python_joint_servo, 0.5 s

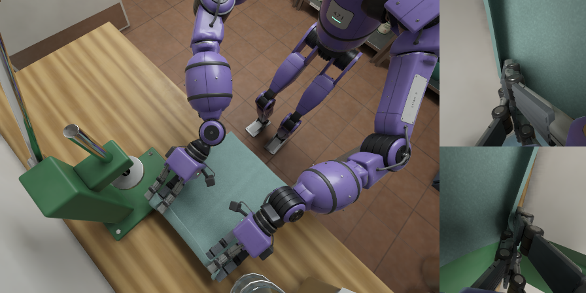R joints 109 31 -99 61 -160 44 11, 896 29 963, 91 6 -41, 41 3 91, 0. L joints 68 47 -28 71 -156 35 -56, 895 260 962, 91 -6 -41, -41 3 -91, 0. Torso joints 442. Camera 855 180 1605, -29 -21 -93, -71 70 7
right.servo_j([1.903, 0.538, -1.736, 1.073, -2.798, 0.774, 0.199])
right.gripper.move(0.000)
left.servo_j([1.182, 0.813, -0.493, 1.232, -2.721, 0.608, -0.970])
left.gripper.move(0.000)
torso.move(0.442)

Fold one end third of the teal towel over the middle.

right.servo_j([1.994, 0.662, -1.750, 1.364, -2.641, 0.908, 0.158])
left.servo_j([1.122, 0.939, -0.469, 1.503, -2.620, 0.843, -0.932])
